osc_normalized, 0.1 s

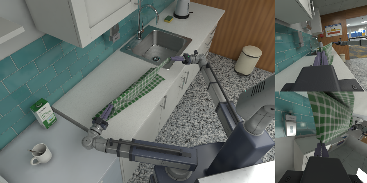R 760 -22 194, 1 98 19, -98 4 -17, 2. L 420 475 193, 76 -62 19, -62 -78 -5, 2. Camera -328 482 1123, 66 -15 -74, -22 -98 0

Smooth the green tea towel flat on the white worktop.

[-0.006, -0.128, 0.039, 0.044, 0.034, 0.001, 1.00, -0.006, -0.135, 0.037, -0.058, 0.000, -0.085, 1.00]
